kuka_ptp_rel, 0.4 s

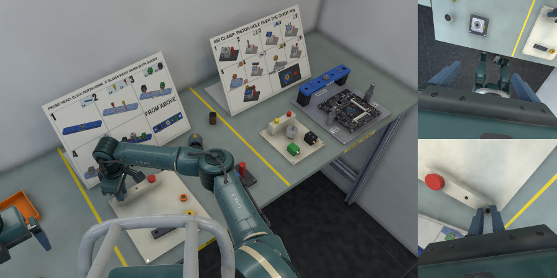R joints 82 20 -90 62 -95 84 -4, 578 -131 898, 0 0 -100, -73 69 0, 17. L joints 125 39 -87 108 -56 104 -106, 354 137 1202, 0 0 -100, 0 -100 0, 110. Torso joints 405. Base. Camera -74 -2 1860, 54 -37 -76, -57 -82 0

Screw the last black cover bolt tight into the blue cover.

R: PTP_REL {A1 0.23, A2 0.11, A3 0.07, A4 0.21, A5 0.11, A6 0.23, A7 0.08}
R: GRIP(0.4)
